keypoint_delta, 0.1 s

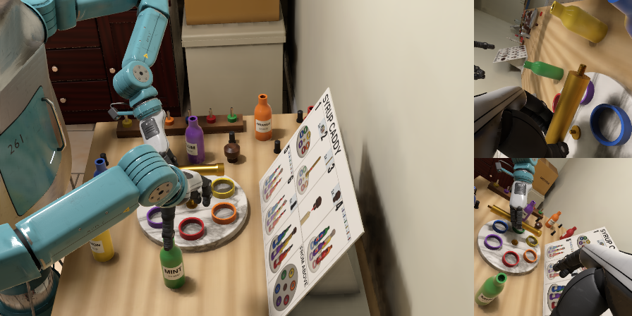R -119 793 788, 0 100 0, 42 0 91, 96, tips 15 -12 123, 21 106 124, 4 106 125. L -169 934 1083, 44 90 2, -12 4 99, 16, tips 16 -34 123, 22 -63 124, 5 -67 124. Base. Camera 1026, -2 64 77, 100 4 0

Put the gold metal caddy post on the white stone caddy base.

R500500500 L509491501494503479493502509t503470486i498520491m500511496 B500500500
